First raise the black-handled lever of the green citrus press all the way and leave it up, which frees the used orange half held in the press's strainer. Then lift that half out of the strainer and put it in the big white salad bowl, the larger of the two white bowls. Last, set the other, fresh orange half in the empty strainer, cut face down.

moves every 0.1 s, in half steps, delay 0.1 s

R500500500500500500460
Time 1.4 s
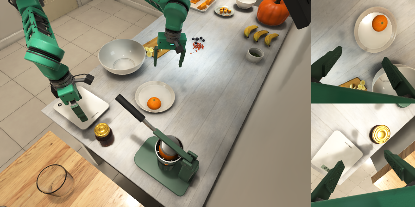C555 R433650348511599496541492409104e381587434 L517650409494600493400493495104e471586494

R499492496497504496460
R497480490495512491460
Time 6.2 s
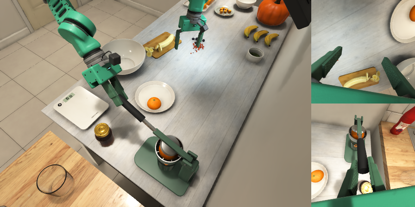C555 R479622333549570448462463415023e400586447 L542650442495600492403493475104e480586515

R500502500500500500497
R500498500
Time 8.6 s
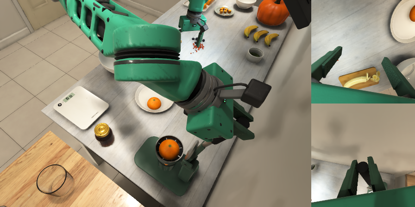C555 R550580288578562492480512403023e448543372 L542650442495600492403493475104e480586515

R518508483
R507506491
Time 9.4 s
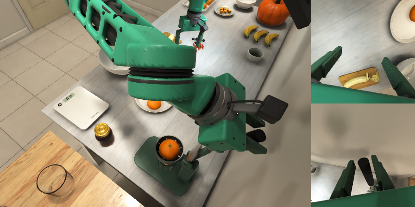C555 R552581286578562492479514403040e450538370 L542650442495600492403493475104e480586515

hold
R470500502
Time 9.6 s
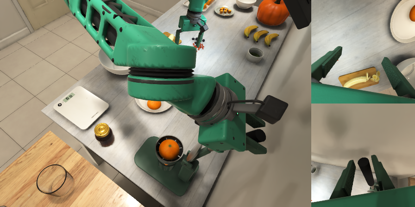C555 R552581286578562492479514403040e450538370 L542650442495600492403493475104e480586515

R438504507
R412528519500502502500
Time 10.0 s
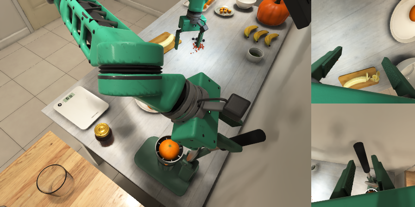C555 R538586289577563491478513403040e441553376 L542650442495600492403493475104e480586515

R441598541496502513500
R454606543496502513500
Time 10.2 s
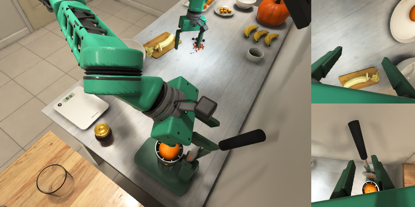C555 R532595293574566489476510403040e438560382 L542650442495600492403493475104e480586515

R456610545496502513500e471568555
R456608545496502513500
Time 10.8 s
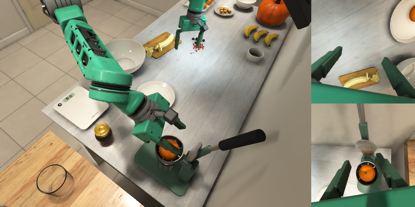C555 R519626306565575484473502404064e429576397 L542650442495600492403493475104e480587515

R475560524497502508500
R486532512
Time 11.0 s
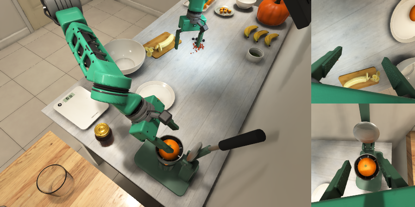C555 R516633308562576483473500404064e428578400 L542650442495600492403493475104e480587515

hold
R500500500
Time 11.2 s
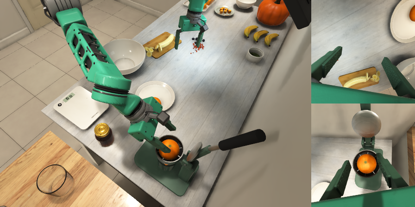C555 R515634309562577482473500404064e427579401 L542650442495600492403493475104e480587515

hold
hold
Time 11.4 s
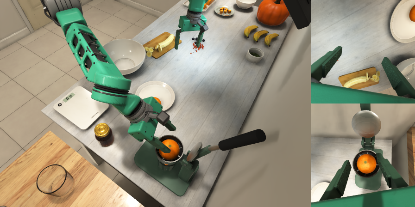C555 R515634309562577482473500404064e428579401 L542650442495600492403493475104e480587515

R508520497
R513538494
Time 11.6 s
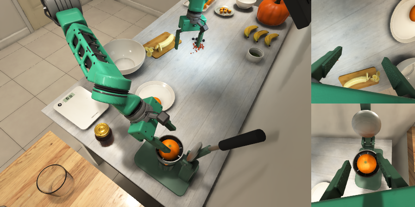C555 R516635309562577482473500404064e428579400 L542650442495600492403493475104e480587515

R516552496
R510550497
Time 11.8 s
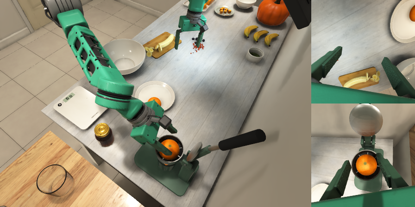C555 R517640308562577483473500404064e429578399 L542650442495600492403493475104e480587515

R504546499
R500536500500502500476
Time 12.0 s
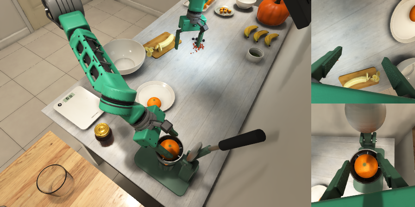C555 R518645308562577483473500404064e430578398 L542650442495600492403493475104e480587515

R500522500
R500510500
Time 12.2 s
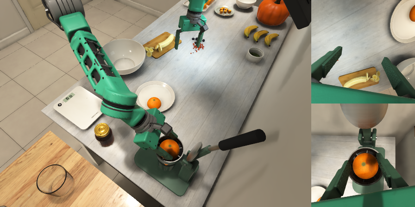C555 R518648308562577482472500404064e430578398 L542650442495600492403493475104e480587515

hold
hold
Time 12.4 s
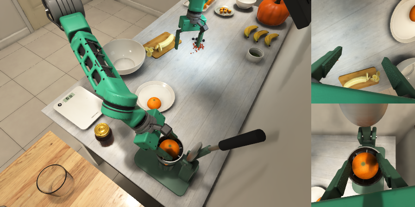C555 R518648308562577482472500404061e430578398 L542650442495600492403493475104e480587515

hold
R500500500
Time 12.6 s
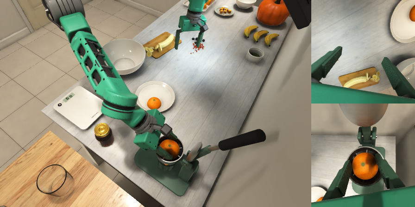C555 R518648308562577482472500404056e430579398 L542650442495600492403493475104e480587515

hold
hold
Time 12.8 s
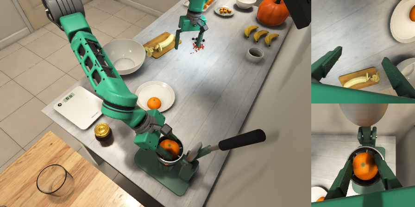C555 R518648308562577482472500404053e430579398 L542650442495600492403493475104e480587515

hold
hold
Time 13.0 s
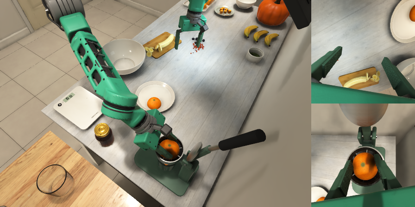C555 R518648308562577482472500404052e430578398 L542650442495600492403493475104e480587515

hold
hold
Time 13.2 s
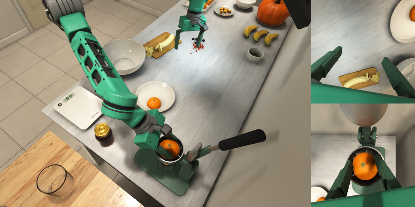C555 R518648308562577482472500404052e430578398 L542650442495600492403493475104e480587515

hold
R498476498
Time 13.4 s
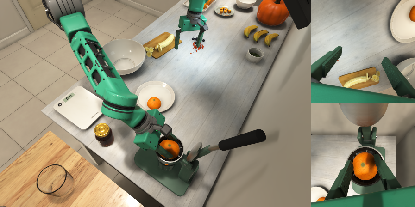C555 R518648308562577482472500404051e430578398 L542650442495600492403493475104e480587515

R497452505500498500500
R490436526498490500500
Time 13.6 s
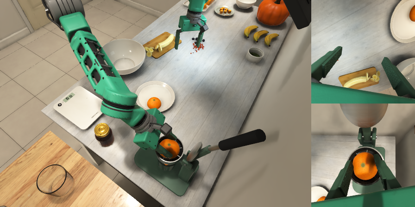C555 R518644308562577482472500404051e430578399 L542650442495600492403493475104e480587515

R478444558498480502500
R464466590500472502500
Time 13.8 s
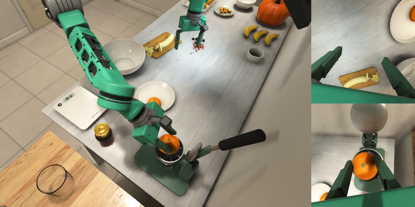C555 R516638313562577485478499403051e427580403 L542650442495600492403493475104e480587515

R457490609500466502500
R454506618501462504500
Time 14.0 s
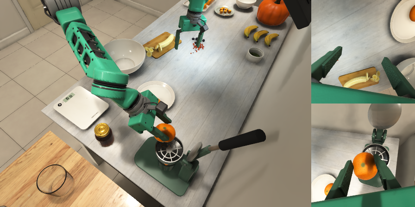C555 R511636323563577491488499401051e423582409 L542650442495600492403493475104e480587515

R452508620501460504500
R452506620501460504500
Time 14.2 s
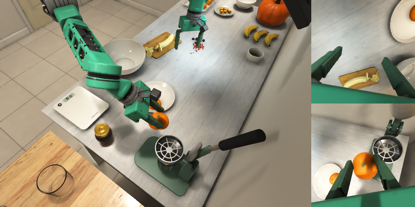C555 R507637335562578499501498400051e418584416 L542650442495600492403493475104e480587515

R452508620500460502500e461516566 Le500498500
R452508620500460502500
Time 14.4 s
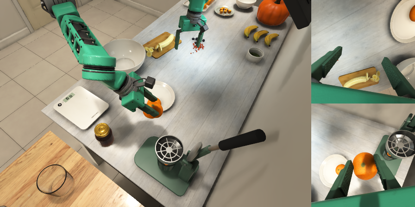C555 R502637347561579507514498401051e414585423 L542650442495600492403493475104e480587515

R450508618500460502500
R448508620501460504500
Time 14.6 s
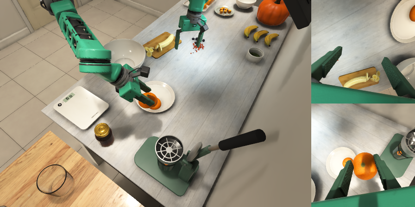C555 R497638358559580514527497404051e410586429 L542650442495600492403493475104e480587515

R448510620501460504500
R450508618499460504500
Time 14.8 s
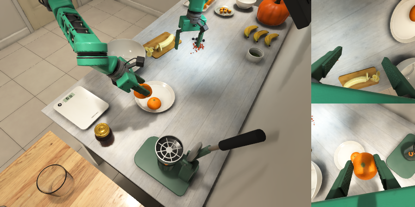C555 R492639370555580522539497408051e406585436 L542650442495600492403493475104e480587515

R448508620501460504500
R448508620501460504500
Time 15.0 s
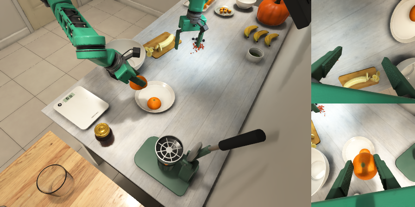C555 R487639381551581528551497414050e402584442 L542650442495600492403493475104e480587515

R448508618500460502500
R448508617500460502500
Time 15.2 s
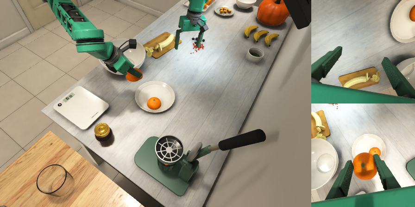C555 R482640393546582534562497422050e398582448 L542650442495600492403493475104e480587515

R446508617501460504500
R446508619501460504500
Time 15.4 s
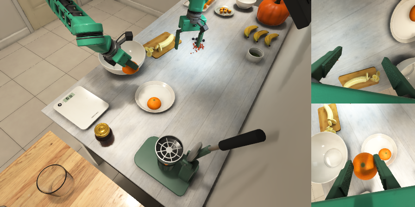C555 R477641404540583539572498431050e392580453 L542650442495600492403493475104e480587515

R446510617501462504500e437484539 Le500498500
R446516617500466502500e430492532 Le500496500
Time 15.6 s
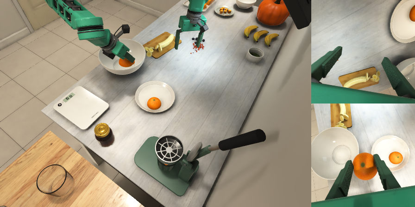C555 R471641415534583544580499441050e386578457 L542650442495600492403493475104e480587515

R449522612500470502500e425492525 Le500494500
R451530610500476502500e421484511
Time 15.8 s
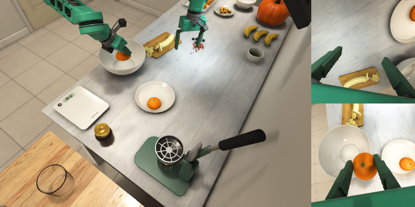C555 R466643427528584547586499449050e378577460 L542650442495600492403493475104e480586515

R454536602500482502500e419482499 Le500504500
R460538587502488502500e428482490
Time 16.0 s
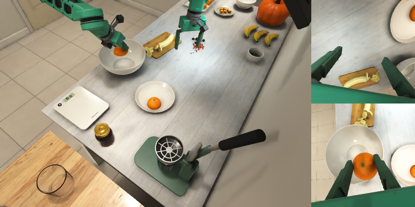C555 R462647437524584548589500455050e370575460 L542651442495600492403493475104e480587515

R471532565e445482484 Le500500500
R485522536
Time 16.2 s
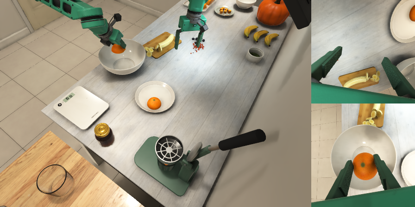C555 R458650444523584549590500457050e364574458 L542650442495600492403493475104e480587515

hold
hold
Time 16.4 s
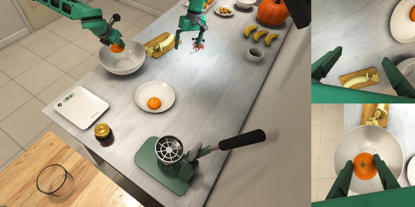C555 R458652446523584550591500458050e363573457 L542650442495600492403493475104e480587515

hold
hold
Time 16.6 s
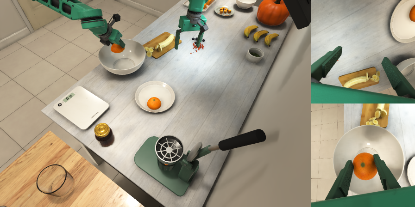C555 R458651446523584550591500457050e363573457 L542650442495600492403493475104e480587515

R505520509
R511544519
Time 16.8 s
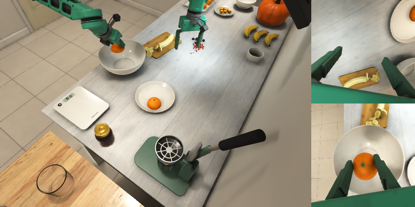C555 R458653446523584550590500457050e363573457 L542650442495600492403493475104e480587515

R514566526
R516578526
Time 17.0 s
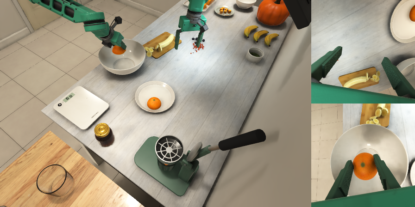C555 R459659449523584550591501458050e363575452 L542650442495600492403493475104e480587515

R513588522
R510592517
